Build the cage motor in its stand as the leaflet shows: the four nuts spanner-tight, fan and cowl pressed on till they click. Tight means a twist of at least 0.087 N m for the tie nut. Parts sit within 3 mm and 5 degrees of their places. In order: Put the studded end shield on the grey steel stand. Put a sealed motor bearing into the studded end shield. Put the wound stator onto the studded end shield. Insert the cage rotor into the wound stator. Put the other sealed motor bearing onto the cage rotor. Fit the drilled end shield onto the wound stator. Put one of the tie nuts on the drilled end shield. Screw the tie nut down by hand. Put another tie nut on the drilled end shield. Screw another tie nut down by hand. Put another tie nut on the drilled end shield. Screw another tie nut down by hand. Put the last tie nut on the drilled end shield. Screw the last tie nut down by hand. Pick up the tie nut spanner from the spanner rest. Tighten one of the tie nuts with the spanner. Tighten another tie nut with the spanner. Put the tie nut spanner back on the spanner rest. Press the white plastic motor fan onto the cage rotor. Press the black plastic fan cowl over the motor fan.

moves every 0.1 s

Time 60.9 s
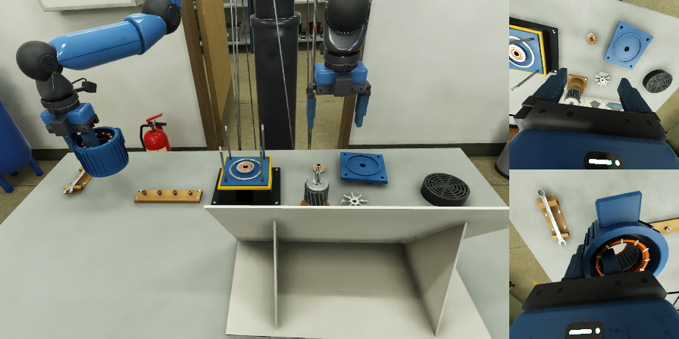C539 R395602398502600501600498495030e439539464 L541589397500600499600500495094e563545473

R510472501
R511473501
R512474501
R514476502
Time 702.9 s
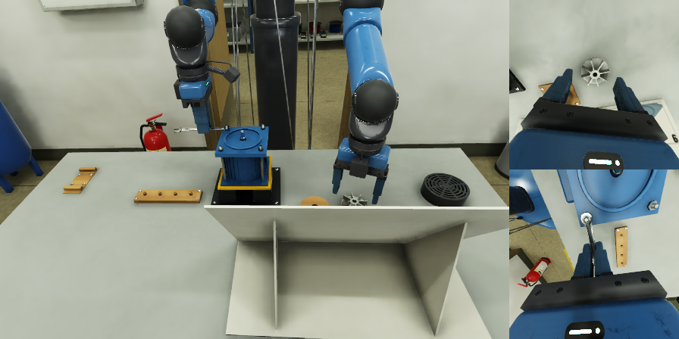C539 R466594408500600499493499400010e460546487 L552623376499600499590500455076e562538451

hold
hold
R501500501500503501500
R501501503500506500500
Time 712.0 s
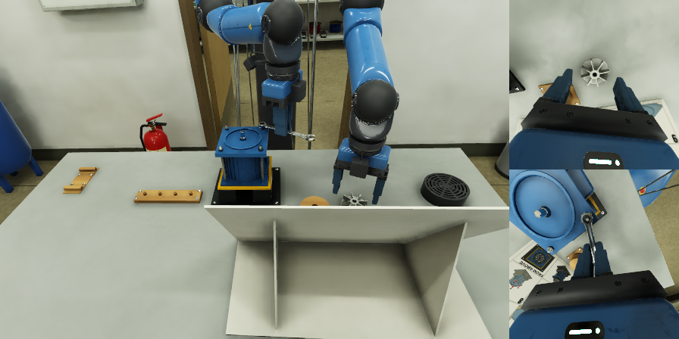C539 R512593399500600501551499586010e474542468 L552623376499600499590500455076e562538451

hold
R500500501
R500501501
R500502500
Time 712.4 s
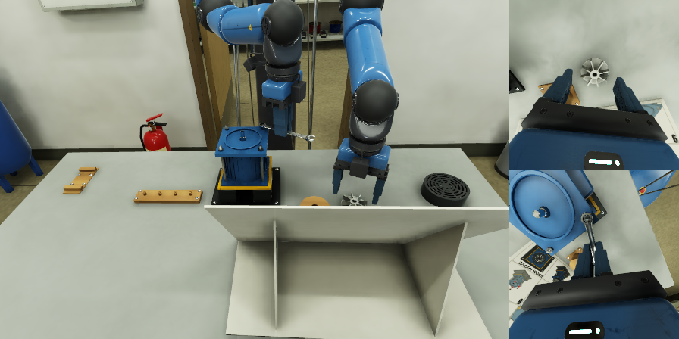C539 R512593399500600501551499586010e474542468 L552623376499600499590500455076e562538451

R500502500
R500502500
R500502500500499499500
hold
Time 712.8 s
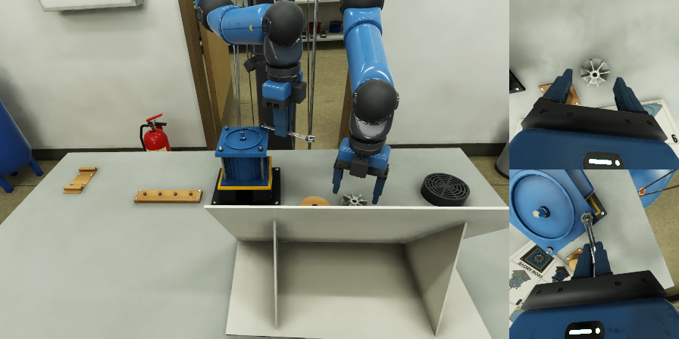C539 R512593399500600501551499586010e474542468 L552623376499600499590500455076e562538451

hold
R500502499
R501502499
hold
R501502499499500499500
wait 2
R501502500499499499500
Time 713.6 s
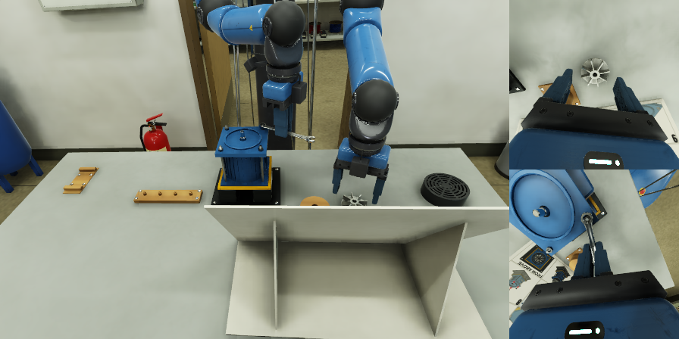C539 R512593399500600501551499586010e474542468 L552623376499600499590500455076e562538451

R501502501499497499500
R502501501500497499500
R501501501500498499500
R501501501
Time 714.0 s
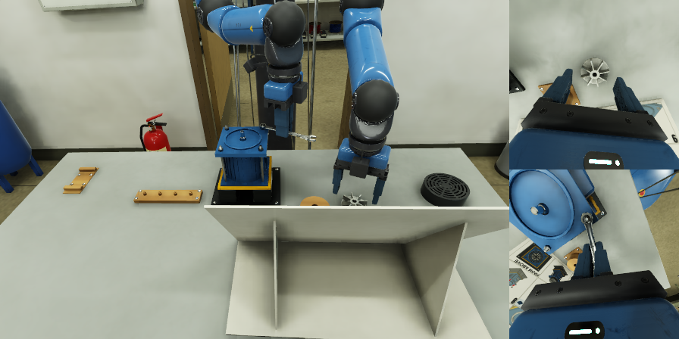C539 R513594399500600501548499588010e474542468 L552623376499600499590500455076e562538451

R500500501500499500500
hold
R500499500
hold
R500500500
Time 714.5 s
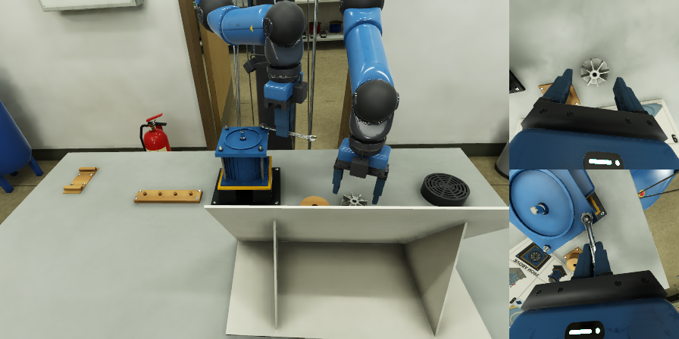C539 R513594399500600501547499588010e474542468 L552623376499600499590500455076e562538451

R500501500
R500501500
R500501500
hold
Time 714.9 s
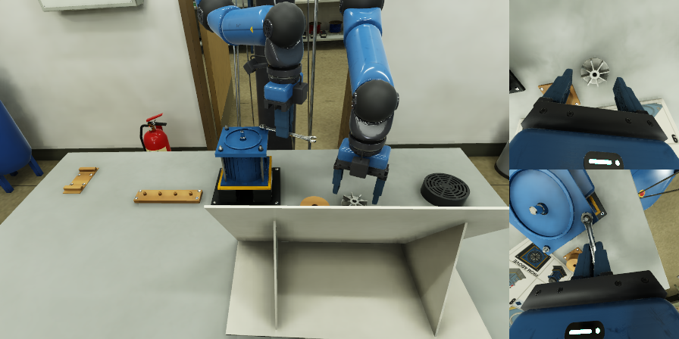C539 R513594399500600501547499588010e474542468 L552623376499600499590500455076e562538451

hold
R500500500
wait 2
R499500499499503500500
R499500498499506500500
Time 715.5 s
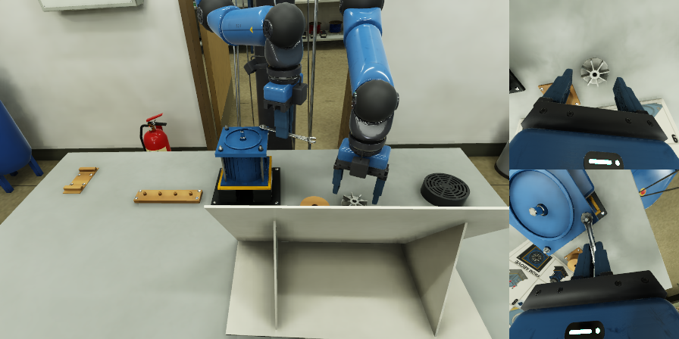C539 R513594399500600500549500587010e474542469 L552623376499600499590500455076e562538451

R498500497500509500500
R497500496500511499500
R498500496500510499500
R499500497500507500500
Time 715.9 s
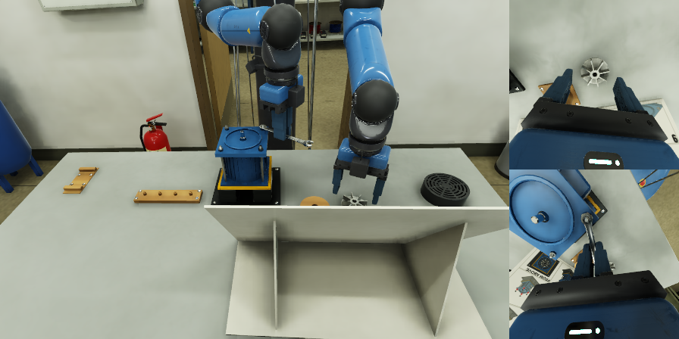C539 R512594398501600501561499579010e474542468 L552623376499600499590500455076e562538451

R499500499500505500500
R500500499
hold
hold
R500500499499502500500
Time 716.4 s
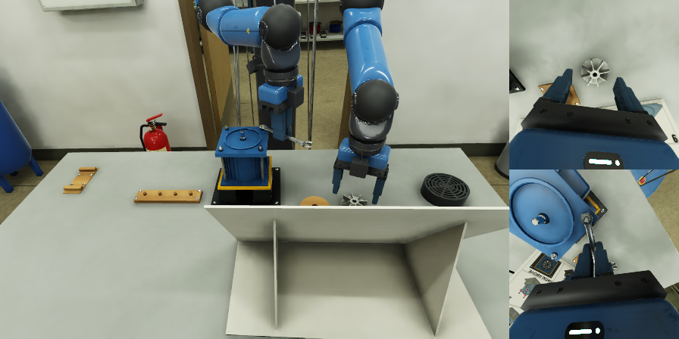C539 R512594397501600501563499577010e474542467 L552623376499600499590500455076e562538451

R499500499499504500500
R499500498500506500500
R498500498500506500500
hold
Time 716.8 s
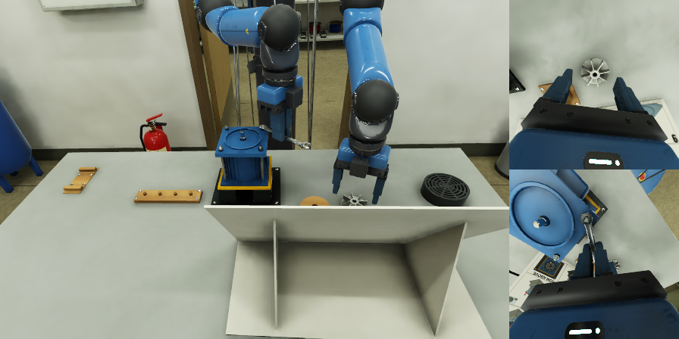C539 R511594397501600501568499573010e473542467 L552623376499600499590500455076e562538451

hold
hold
R500500499500503501500
R499500499500504501500
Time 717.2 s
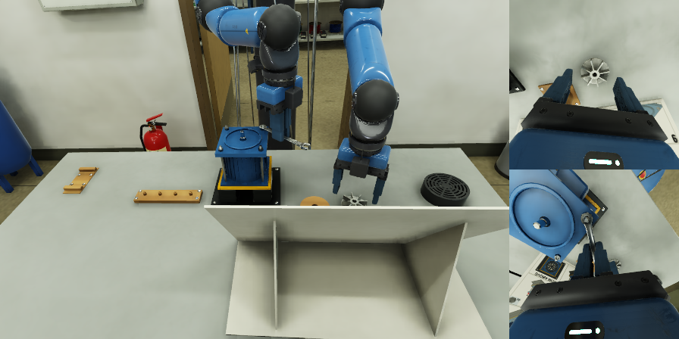C539 R511594396501600500569499572010e474542467 L552623376499600499590500455076e562538451

R499500499500505500500
R499500499500506500500
hold
hold
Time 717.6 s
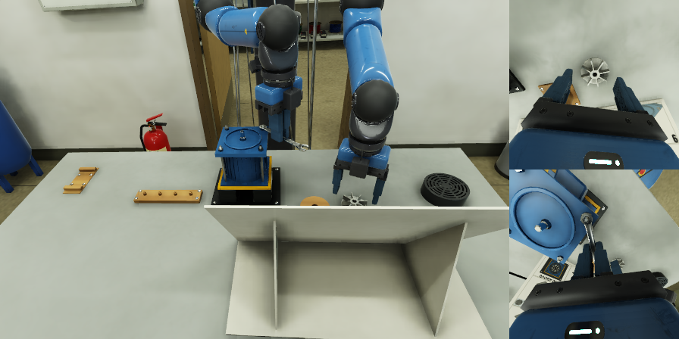C539 R510594396501600500573499569010e473542467 L552623376499600499590500455076e562538451

R501500501500498501500
R501500502500495500500
R502500502500494500500
R502500502500494500500
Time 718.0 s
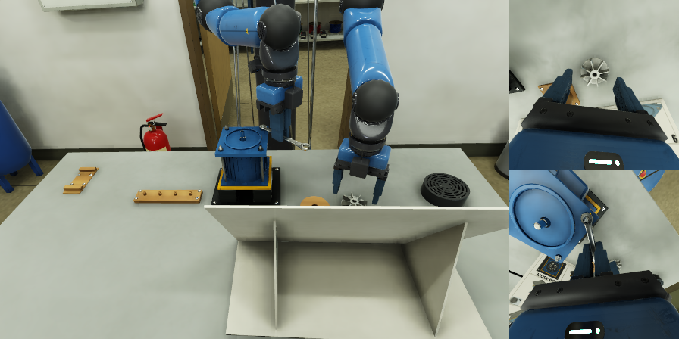C539 R511594396500600500569500573010e473542467 L552623376499600499590500455076e562538451

R502499501
R501497500
R501494500
R501493500
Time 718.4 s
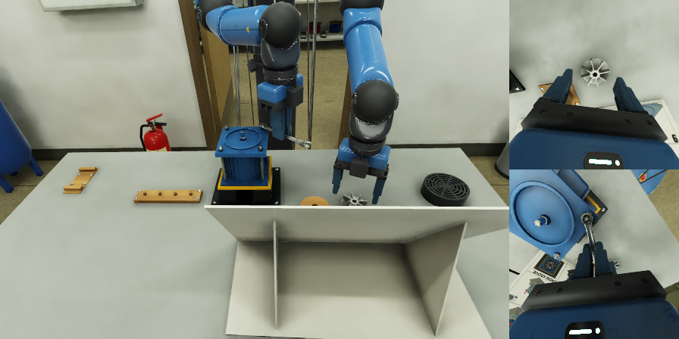C539 R511593397501600500566499575010e474542467 L552623376499600499590500455076e562538451

R500492500
R500491500
R500491501
R499491501
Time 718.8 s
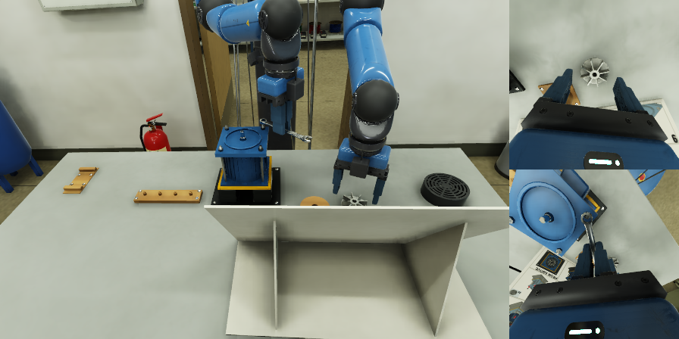C539 R511590397501600500567499575010e474541467 L552623376499600499590500455076e562538451

R495490501501501500500
R491490500501502500500
R481493502500505500500
R470498504500508500500
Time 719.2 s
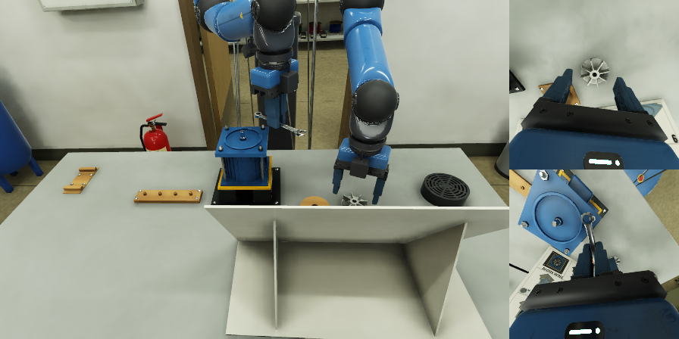C539 R508586397501600501568499573010e472542468 L552623376499600499590500455076e562538451

R466500505500509500500
R465500505500510501500
R465500504500510501500
R466499504500509500500
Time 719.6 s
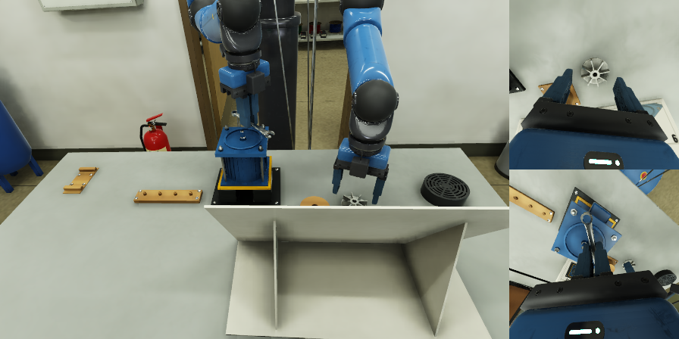C539 R493586399501600501578499562010e466544473 L552623376499600499590500455076e562538451

R466499505500509500500
R466500507500510501500
R465500506500510501500
R464499505500509501500
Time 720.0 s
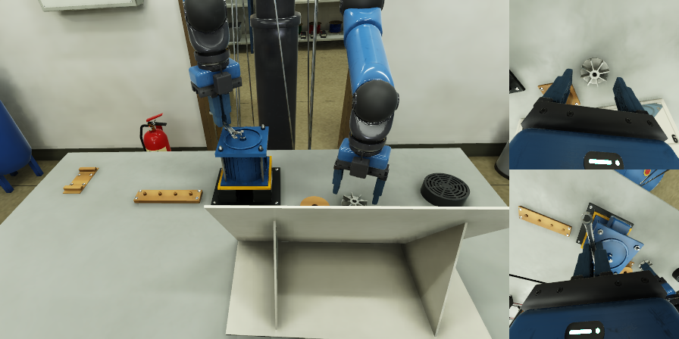C539 R476586401501600500587499548010e462545478 L552623376499600499590500455076e562538451

R465499504500509500500
R465500504500510500500
R465501503500510501500
R465501504500509501500
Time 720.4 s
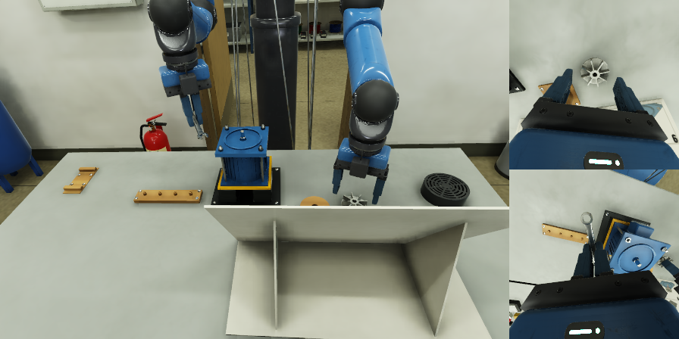C539 R460586403501600500594499535010e459546480 L552623376499600499590500455076e562538451

R464500505500509500500
R463500505500509500500
R464504506500508501500
R465509506500506501500
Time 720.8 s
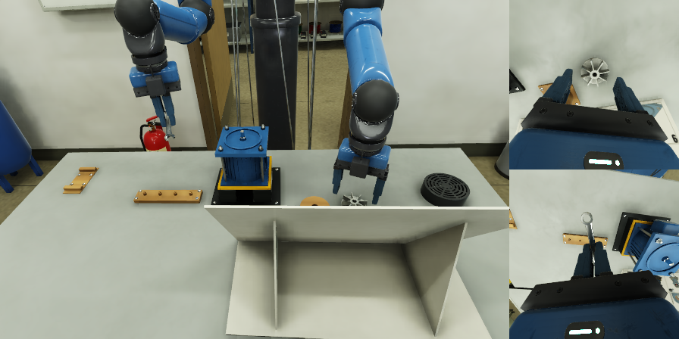C539 R444587405501600500598499522010e457546482 L552623376499600499590500455076e562538451

R466511505500505501500
R467511503500504501500
R467511503500504500500
R468512503500504500500
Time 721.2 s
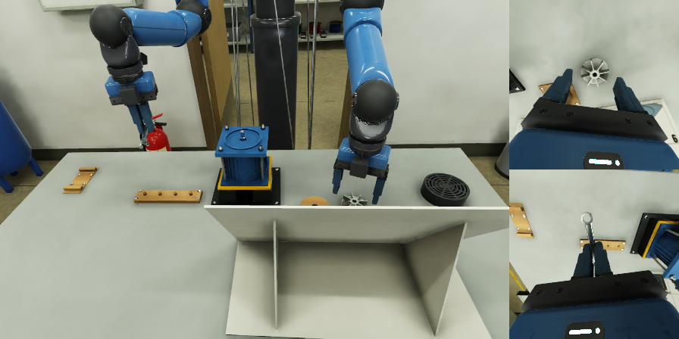C539 R429592407501600500599499515010e455546481 L552623376499600499590500455076e562538451

R468514503500503501500
R468514503500503501500
R468513503500504500500
R468512503500504501500
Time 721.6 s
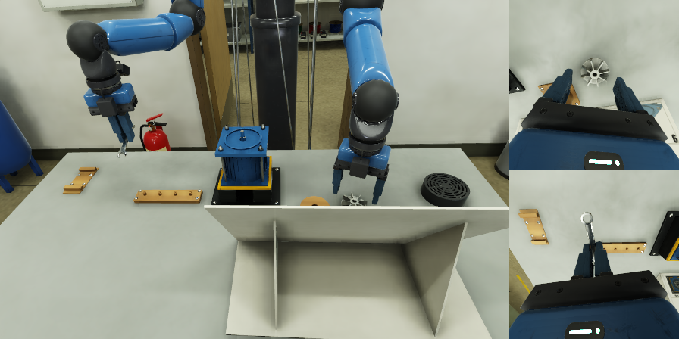C539 R415598408501600500599498510010e451545478 L552623376499600499590500455076e562538451

R467513504500504501500
R466514504500504500500
R467513504500504500500
R468513504500504501500
